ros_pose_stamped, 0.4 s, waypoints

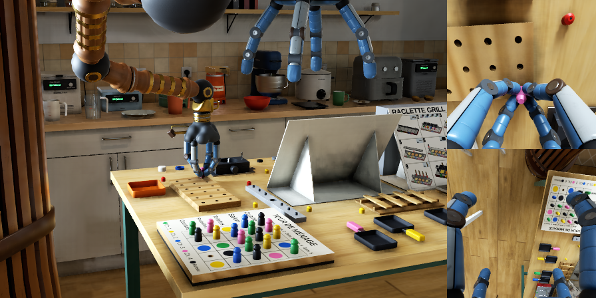R 580 92 477, 0 0 -100, 0 100 0, 195, tips 0 -110 179, 109 0 179, 0 109 179, -109 0 179. L 95 838 46, 0 0 -100, -99 11 0, 12, tips 0 16 177, 16 0 177, 0 -16 177, -16 0 177. Camera 748 -871 551, -31 92 -23, 95 32 0
right_pose: {position: {x: 0.5805, y: 0.0920, z: 0.4771}, orientation: {x: 0.000, y: -1.000, z: 0.001, w: 0.001}}
right_gripper: {position: 0.1954}
right_thumb: {thumb_x: 0.0000, thumb_y: -0.1096, thumb_z: 0.1789}
right_index: {index_x: 0.1094, index_y: -0.0001, index_z: 0.1790}
right_middle: {middle_x: 0.0000, middle_y: 0.1094, middle_z: 0.1790}
right_ring: {ring_x: -0.1094, ring_y: -0.0001, ring_z: 0.1790}
left_pose: {position: {x: 0.0953, y: 0.8379, z: 0.0463}, orientation: {x: 0.666, y: -0.746, z: 0.000, w: 0.001}}
left_gripper: {position: 0.0122}
left_thumb: {thumb_x: 0.0000, thumb_y: 0.0155, thumb_z: 0.1774}
left_index: {index_x: 0.0160, index_y: 0.0002, index_z: 0.1773}
left_middle: {middle_x: 0.0001, middle_y: -0.0162, middle_z: 0.1771}
left_ring: {ring_x: -0.0158, ring_y: 0.0000, ring_z: 0.1766}

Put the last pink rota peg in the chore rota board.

right_pose: {position: {x: 0.5805, y: 0.0921, z: 0.4771}, orientation: {x: 0.001, y: -1.000, z: 0.001, w: 0.001}}
left_pose: {position: {x: 0.0948, y: 0.8378, z: 0.0680}, orientation: {x: 0.667, y: -0.745, z: 0.000, w: 0.001}}
left_gripper: {position: 0.0000}
left_thumb: {thumb_x: 0.0000, thumb_y: -0.0098, thumb_z: 0.1605}
left_index: {index_x: -0.0205, index_y: 0.0003, index_z: 0.1504}
left_middle: {middle_x: 0.0001, middle_y: 0.0198, middle_z: 0.1501}
left_ring: {ring_x: 0.0197, ring_y: 0.0001, ring_z: 0.1508}
